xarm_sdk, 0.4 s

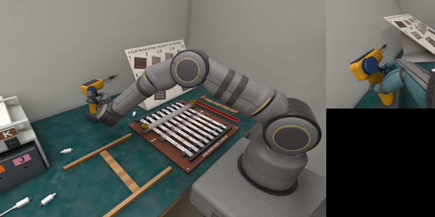R 703 201 87, 90 35 -26, 36 -93 0, 37, tips 17 19 106, 19 73 107, 3 64 105. Base. Camera 22 441 450, 61 -59 -52, -69 -73 2
arm.set_servo_cartesian([703.0, 201.4, 87.3, -179.8, -75.2, 20.9])
arm.set_gripper_position(394)
arm.move_thumb(17.3, 18.7, 105.9)
arm.move_index(18.9, 73.3, 107.3)
arm.move_middle(3.0, 64.0, 105.1)
base.move(0.0, 0.0, 0.0)

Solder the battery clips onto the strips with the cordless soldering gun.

arm.set_servo_cartesian([703.8, 200.4, 88.6, -179.9, -75.1, 20.8])
arm.set_gripper_position(202)
arm.move_thumb(18.1, 51.8, 95.4)
arm.move_index(18.7, 54.5, 106.3)
arm.move_middle(3.1, 45.9, 99.9)
base.move(0.1, 0.1, 0.0)
